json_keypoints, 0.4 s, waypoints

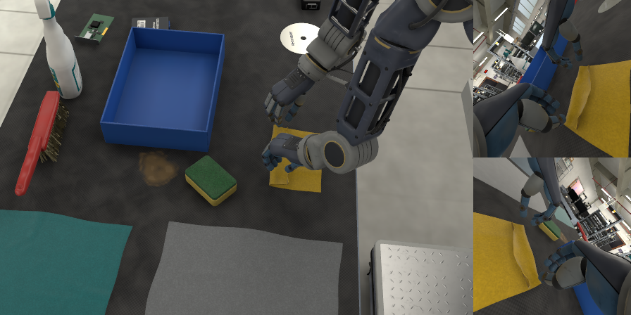R 667 -151 57, 10 7 -99, 81 58 12, 12, tips 13 27 104, 18 51 106, 3 52 105, -11 52 103. L 662 -31 58, 10 -7 -99, -83 54 -13, 13, tips 13 -27 104, 17 -52 105, 3 -52 105, -11 -52 102. Camera 698 624 953, 5 -59 -80, -99 -11 1
{"right": {"points": [655.4, -159.6, 176.3, 654.4, -159.9, 55.2, 680.3, -141.4, 59.2], "thumb": [12.7, 26.7, 104.3], "index": [17.6, 51.3, 105.7], "middle": [2.9, 51.6, 104.9], "ring": [-10.9, 52.2, 102.6]}, "left": {"points": [649.0, -22.1, 176.9, 647.7, -22.0, 55.8, 675.3, -39.8, 60.0], "thumb": [13.1, -26.5, 104.1], "index": [17.5, -52.3, 105.1], "middle": [3.1, -52.3, 105.0], "ring": [-10.6, -52.3, 101.9]}}

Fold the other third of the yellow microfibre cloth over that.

{"right": {"points": [656.9, -173.1, 181.6, 650.7, -182.3, 59.9, 675.4, -142.8, 64.6], "thumb": [12.7, 20.2, 104.3], "index": [17.6, 59.3, 105.1], "middle": [2.9, 59.6, 104.9], "ring": [-10.9, 58.7, 102.6]}, "left": {"points": [653.9, -6.5, 181.9, 647.1, 2.4, 60.1, 673.6, -36.3, 65.0], "thumb": [13.1, -19.5, 104.1], "index": [17.5, -59.3, 105.1], "middle": [3.1, -59.3, 105.0], "ring": [-10.6, -59.3, 101.9]}}
